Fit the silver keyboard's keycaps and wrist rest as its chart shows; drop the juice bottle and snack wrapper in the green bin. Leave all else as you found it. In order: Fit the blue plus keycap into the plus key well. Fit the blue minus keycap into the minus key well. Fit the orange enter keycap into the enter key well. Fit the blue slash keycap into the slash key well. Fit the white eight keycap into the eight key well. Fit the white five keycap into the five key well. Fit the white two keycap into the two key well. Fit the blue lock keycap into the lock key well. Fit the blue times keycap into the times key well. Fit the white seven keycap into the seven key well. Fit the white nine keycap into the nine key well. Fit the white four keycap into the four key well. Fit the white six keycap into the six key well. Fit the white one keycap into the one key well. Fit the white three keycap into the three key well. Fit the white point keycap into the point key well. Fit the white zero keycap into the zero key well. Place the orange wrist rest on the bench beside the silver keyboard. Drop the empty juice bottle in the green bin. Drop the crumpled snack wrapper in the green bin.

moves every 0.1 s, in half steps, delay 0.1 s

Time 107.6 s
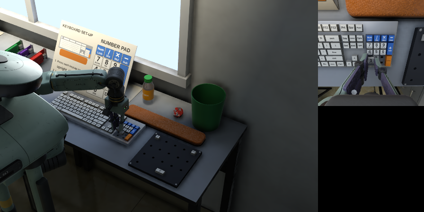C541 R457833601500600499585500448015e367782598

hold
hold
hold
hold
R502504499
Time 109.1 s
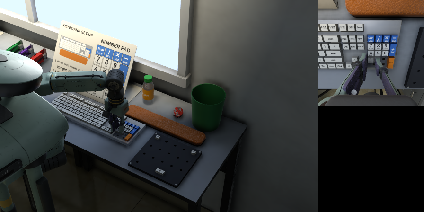C541 R457835601500600500585500448023e367783598

hold
hold
R500498503501500502500
R497492507504500505500
R493490510506500508500
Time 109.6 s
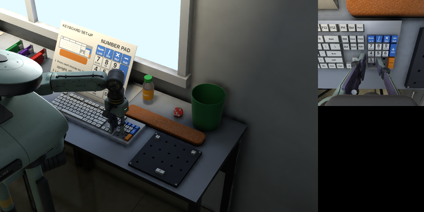C541 R457834601499600500585501448027e367783598

R484494512505500511500
R483502510504500509500
R491512504504500505500
R497506500
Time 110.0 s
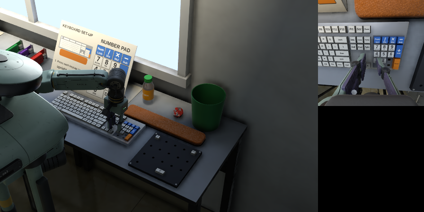C541 R454834604493600504585508448027e368780598

R500488497
R502480499
R500486500
hold
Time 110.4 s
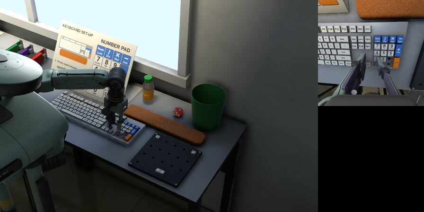C541 R454832603492600505585509448027e369779598

hold
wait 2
R510498497
R524496495
R543494491499500498500e539490513
